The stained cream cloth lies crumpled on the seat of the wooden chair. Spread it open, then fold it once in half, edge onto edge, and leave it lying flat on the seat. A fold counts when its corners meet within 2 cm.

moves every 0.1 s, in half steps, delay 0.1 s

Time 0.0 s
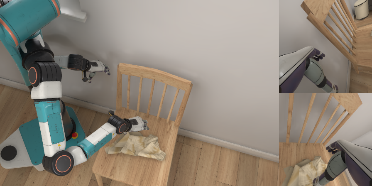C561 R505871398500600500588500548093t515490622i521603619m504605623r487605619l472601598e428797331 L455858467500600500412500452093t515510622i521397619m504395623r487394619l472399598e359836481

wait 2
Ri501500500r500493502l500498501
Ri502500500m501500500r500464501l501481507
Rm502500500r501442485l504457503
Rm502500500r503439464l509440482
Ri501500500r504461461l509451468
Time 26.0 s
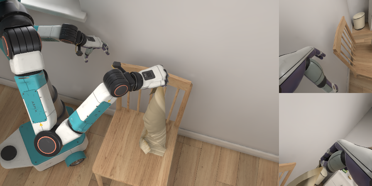C561 R528743395544587522582451529000t516541622i523549619m507549623r492529564l483531557e430758340 L457805464502600491411498455093t515507622i523399620m506398623r491468579l482468571e362784488

R496498507499504502500 L529500457467510492500t500489500i500510502m500511500
R496496507501506503500 L529498457465510491500t500489500i500511501m500511500
R497496505 L529500460465510491500t500490500i500511501m500511500
R498496506498504503500 L532500459467510492500t500492500i500511500m500511500
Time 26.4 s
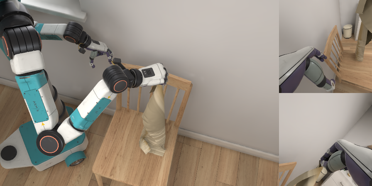C561 R528742397543588520584453526000t516541622i523549619m507549623r492529564l483531557e432758341 L464805453506594467408492462068t515494622i523411623m506411623r491468579l482468571e365784490

R497498508498506503500 L531500458467510492500t500494500i500511500m500511500
R496498507499506504500 L529502457465510491500t500495500i500505500m500505500
R496496507501504503500 L529502460465508491500t500494500i500504500m500505500
R497496508499504502500 L531502458467508492500t500493500i500503500
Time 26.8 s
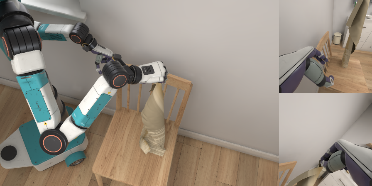C561 R527742398541589518587456523000t516541622i523549619m507549623r492529564l483531557e434757341 L471805443507582443405489472046t515485622i523424623m506424623r491468579l482468571e368784490

R498498506498504503500 L529500457468508491500t500500499m500504499r500500498l501500499
R497496505499504504500 L526498457469506489500t501488497i500510499m500510498r500501496l501500497
R496496507501504503500 L518492459468502486500t500502500i500501500m500501500r500500499l501500500
R496496507499504502500 L508486462470496484500t500500501l500500501
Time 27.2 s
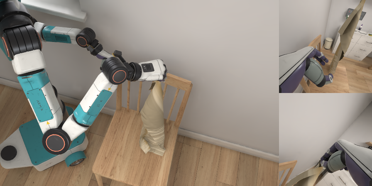C561 R527741399539591516588458521000t516541622i523549619m507549623r492529564l483531557e436757342 L478805433508565424402490480036t515480621i523428623m506429622r491468578l482468570e371784489

R497496505498506503500 L501482462472492481500t499502501r500500501
R497496505 L498480463472490481500
R497498508501504503500 L500480464472488481500
R498498506499504504500 L500478464473488479500
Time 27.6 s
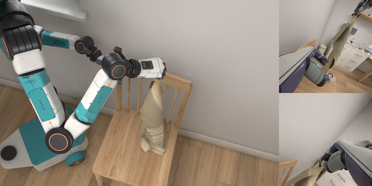C561 R526741401538591514590460518000t516541622i523549619m507549623r492529564l483531557e439756342 L479800424520545413403498477036t515479622i523428623m506428623r491469578l482468570e368784486

R497496505499504504500 L500478461473490479500
R497496505501504503500 L500478461472490481500
R497498508499506502500 L501478462472488481500
R497496508498506503500 L501480462472488481500
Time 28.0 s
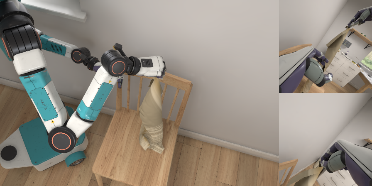C561 R526741402536592513591462515000t516541622i523549619m507549623r492529564l483531557e441755343 L480794415532522408405507469035t515478622i523428623m506428623r491469578l482468570e367784485

R498496506 L500480464472490481500
R497498505501504503500 L502480465472490481500
R497498505501504503500 L503480463473488479500
R497496505498504503500 L503478466475488481500
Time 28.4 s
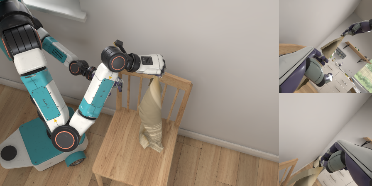C561 R525740403535593511593464512000t516541622i523549619m507549623r492529564l483531557e444754343 L481789407541497409410513459035t515478622i523428623m506428623r491469578l482468570e377783490

R497496508498506503500 L511480491476486482500
R495496511499508504500 L523484520478482486500e538492487
R496494514500508507500 L534490549483478489500e545488508
R496494514498510506500 L544492571486476488500e549486521
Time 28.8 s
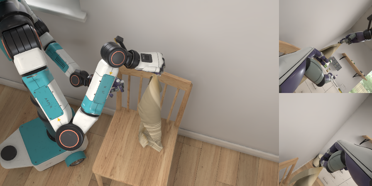C561 R524740405532594509594467508000t516541622i523549619m507549623r492529564l483531557e448753344 L484785406550475417417516446035t515478622i523428623m506428623r491469578l482468570e386781485

R496494514498510506500 L546492579488474489500e551482524
R493494514497510508500 L546492579487474491500e545482518
R501500498500498500500 L503500507500498500500
L501502506
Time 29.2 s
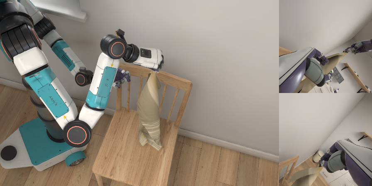C561 R523739407528596505596472501000t516541622i523549619m507549623r492529564l483531557e455750347 L490783416557467425426517435035t515478622i523427623m506427623r491469578l482468570e393779488

R499502497501498498500
hold
hold
R500498500
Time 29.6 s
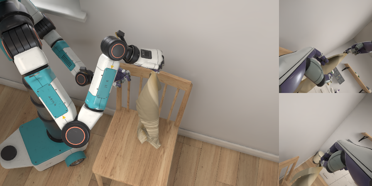C561 R523739407530595507595470504000t516541622i523549619m507549623r492529564l483531557e453751346 L491783417558467426426517435035t515478622i523427623m506427623r491469578l482468570e392779488

hold
hold
L500500500
hold
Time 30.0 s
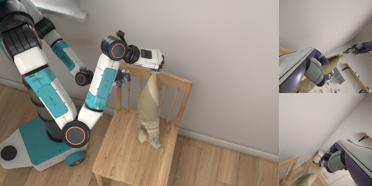C561 R524739407530595507595470504000t516541622i523549619m507549623r492529564l483531557e453751346 L490784417558467426426517435035t515478622i523427623m506427623r491469578l482468570e392779488

hold
hold
hold
hold
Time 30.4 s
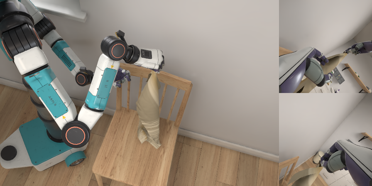C561 R524739407530595507595470504000t516541622i523549619m507549623r492529564l483531557e453751346 L490784417558467426426516435035t515478622i523427623m506427623r491469578l482468570e392779488

hold
hold
hold
hold
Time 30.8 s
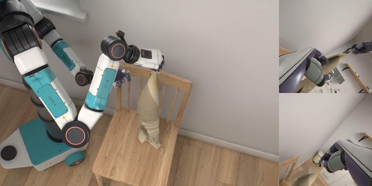C561 R524739407530595507595470504000t516541622i523549619m507549623r492529564l483531557e453751346 L490784417558467426426516435035t515478622i523427623m506427623r491469578l482468570e392779488

hold
hold
hold
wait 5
R497498508 L499502509496492502500t500501500i500499500m500498500e500502500
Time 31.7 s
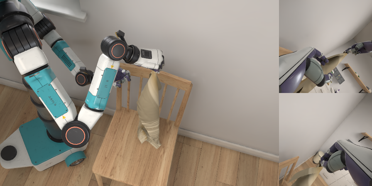C561 R524739407530595507595470504000t516541622i523549619m507549623r492529564l483531557e453751346 L490784417558467426426516435035t515478622i523427623m506427623r491469578l482468570e392779488

R496496517502498501500 L499504516494486506500t500502500i500498500m500497500e498502499
R496494521 L499506519494482508500e495502497
R494496523503498502500 L499506519493480510500e496500492
R494496523503496502500 L499506519492480509500e498500492
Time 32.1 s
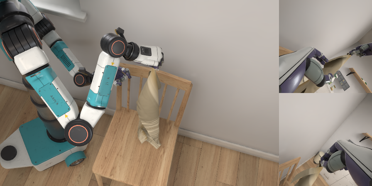C561 R523738410529595508596471504000t516541622i523549619m507549623r492529564l483531557e455751347 L491785420567467434433510426039t515479622i523426623m506425623r491469578l482468570e392780488

R494496523503496502500 L501506520493480507500e501500491
R496496521502498504500 L504504519496482507500e502500494
R497494519502498504500 L507502519497486505500e503500495
R496494517 L509498518498490503500e508498503
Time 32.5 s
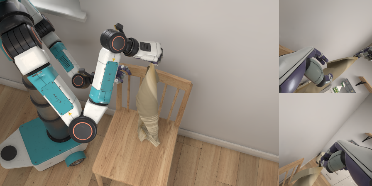C561 R522738415526596510596473506000t516541622i523549619m507549623r492529564l483531557e458751350 L492786425578468446444503417040t515480622i523426623m506425623r491469578l482468570e392780486

R496496514502498501500 L512494518499494502500e511496509
R496498514502498501500 L514492519501496503500e509496511
R498496513502498501500 L514494519
R498496513502498501500 L516492523503498499500
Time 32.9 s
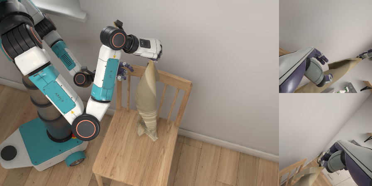C561 R521737418525596512596474507000t516541622i523549619m507549623r492529564l483531557e460751352 L494785428581469449447501415040t515480622i523426623m506425623r491469578l482468570e393779487

R498498518502498501500 L519494529503496499500e517492518
R497496519502498501500 L521494533503496499500
R501500506498500499500 L502500508500500500500
hold
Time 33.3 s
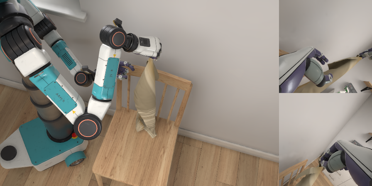C561 R520736420524596514596474508000t516541622i523549619m507549623r492529564l483531557e462751354 L495785429581470450447502415040t515480622i523426623m506425623r491469578l482468570e394779488

hold
hold
R501500506
L501500506500500500500
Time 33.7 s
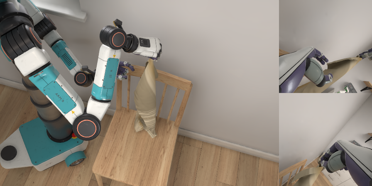C561 R521737419525596513596474507000t516541622i523549619m507549623r492529564l483531557e461751353 L495785429581470449447501415040t515480622i523426623m506425623r491469578l482468570e394779488

Le490504493
hold
Le489506491
hold
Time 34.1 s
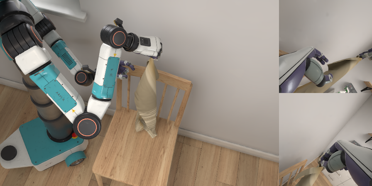C561 R521737420525596513596474508000t516541622i523549619m507549623r492529564l483531557e461751353 L496785430581470449447501415040t515480622i523426623m506425623r491469578l482468570e393779487

hold
R501498503
hold
hold
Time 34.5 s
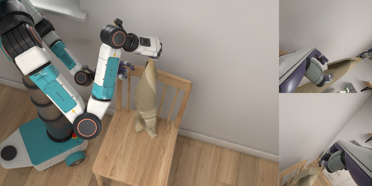C561 R521737420525596513596474508000t516541622i523549619m507549623r492529564l483531557e461751353 L495785430581470450447501415040t515480622i523426623m506425623r491469578l482468570e391780486

hold
R498498499
hold
hold
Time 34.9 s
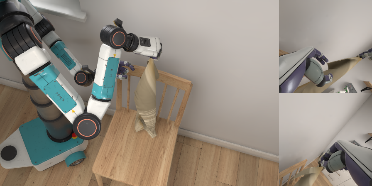C561 R521737420525596513596474508000t516541622i523549619m507549623r492529564l483531557e461751353 L495785429581470449447501415040t515480622i523426623m506425623r491469578l482468570e391780486

hold
hold
hold
hold
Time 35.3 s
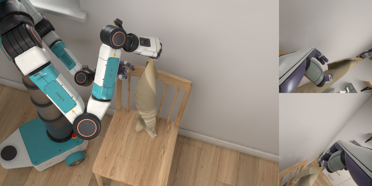C561 R521737420525596513596474508000t516541622i523549619m507549623r492529564l483531557e461751353 L495785429581470449447501415040t515480622i523426623m506425623r491469578l482468570e391780486

hold
hold
hold
L491492503501498503500
L483482508498496506500e486504514
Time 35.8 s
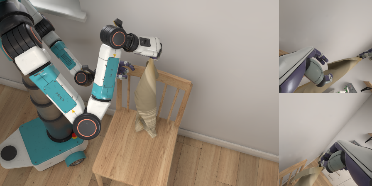C561 R521737420525596513596474508000t516541622i523549619m507549623r492529564l483531557e461751353 L495784430581470450447501415040t515480622i523426623m506425623r491469578l482468570e391780486

L479478510497494508500e488502521
L481478511499494509500e486504517
L482480509500494507500
L485484512499496504500
